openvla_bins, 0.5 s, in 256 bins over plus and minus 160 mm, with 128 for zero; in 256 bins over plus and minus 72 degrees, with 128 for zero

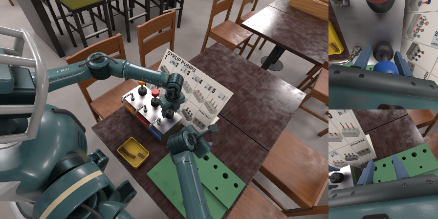R 155 115 676, 52 9 85, 58 69 -43, 44. L 26 14 856, -8 56 82, 87 -37 33, 55. Base. Camera 850, 7 -57 -82

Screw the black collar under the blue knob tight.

128 128 128 128 128 128 102 128 128 128 136 69 42 129 128 128 128
